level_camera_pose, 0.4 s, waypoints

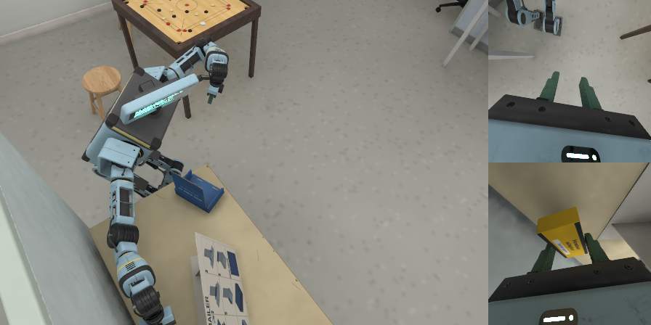R -222 1327 116, 23 85 -47, 89 0 45, 56. L -125 1285 1254, -24 97 5, 20 0 98, 40. Base. Camera 2251, 3 83 55, 100 -4 0
R444832279523585453589500545056 L469821563476597505520500598040 B500500500

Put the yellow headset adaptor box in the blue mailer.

R445829280524585453589500545050 L469821564476597505520500598040
